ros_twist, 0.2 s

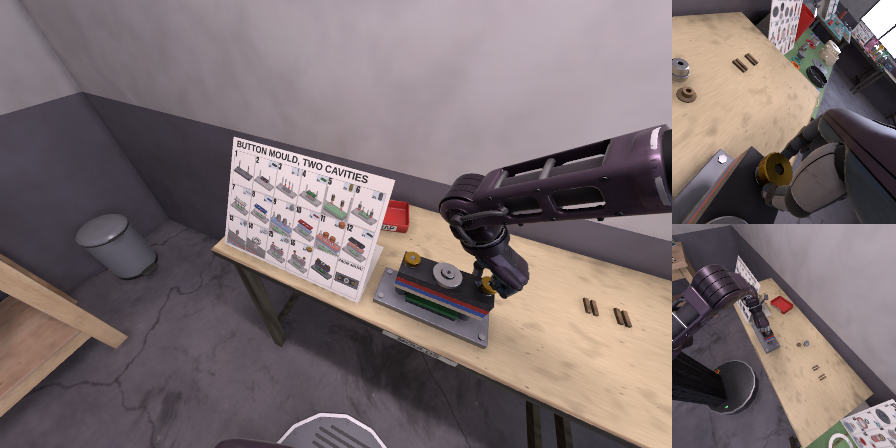R 458 -122 154, 0 0 -100, 2 -100 0, 13, tips 13 24 104, 13 63 105, 5 37 57, -8 34 52, -18 33 47. Base. Camera 124 33 561, 63 30 -72, 43 -90 0

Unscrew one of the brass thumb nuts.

twist: {linear: {x: 0.002, y: -0.002, z: 0.000}, angular: {x: 0.00, y: 0.01, z: 0.61}}
gripper: {position: 0.000}
thumb: {thumb_x: 0.000, thumb_y: 0.000, thumb_z: 0.000}
index: {index_x: 0.000, index_y: 0.000, index_z: 0.000}
middle: {middle_x: 0.000, middle_y: 0.000, middle_z: -0.006}
ring: {ring_x: -0.002, ring_y: 0.000, ring_z: -0.005}
little: {little_x: 0.000, little_y: 0.003, little_z: -0.005}
cmd_vel: {linear: {x: 0.000, y: 0.000}, angular: {z: 0.00}}
